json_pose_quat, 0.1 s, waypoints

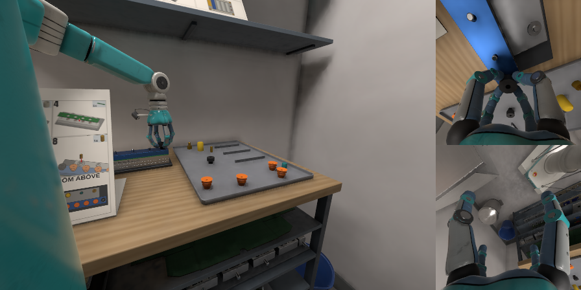R 448 -180 1044, 0 0 -100, 0 100 0, 126, tips 0 -73 123, 72 0 123, 0 72 123, -72 0 123. L 361 664 961, 1 0 -100, -5 100 0, 24, tips 0 18 122, 19 0 122, 0 -19 122, -19 0 122. Base. Head 50 15. Camera 137 72 1118, 62 74 -26, 77 -64 0
{"right": {"position": [0.448, -0.180, 1.044], "rotation": [0.001, 0.000, -1.000, 0.000], "gripper": 0.126, "thumb": [0.000, -0.073, 0.123], "index": [0.072, 0.000, 0.123], "middle": [0.000, 0.072, 0.123], "ring": [-0.072, 0.000, 0.123]}, "left": {"position": [0.361, 0.664, 0.961], "rotation": [0.003, -0.025, 1.000, 0.000], "gripper": 0.024, "thumb": [0.000, 0.018, 0.122], "index": [0.019, 0.000, 0.122], "middle": [0.000, -0.019, 0.122], "ring": [-0.019, 0.000, 0.122]}, "base": [0.000, 0.000, 0.000], "head": [0.871, 0.262]}

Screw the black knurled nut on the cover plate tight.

{"left": {"position": [0.361, 0.664, 0.963], "rotation": [0.004, 0.334, 0.942, 0.004], "gripper": 0.010, "thumb": [0.000, 0.005, 0.116], "index": [0.000, 0.000, 0.113], "middle": [0.000, 0.000, 0.113], "ring": [-0.001, 0.000, 0.113]}, "head": [0.867, 0.261]}
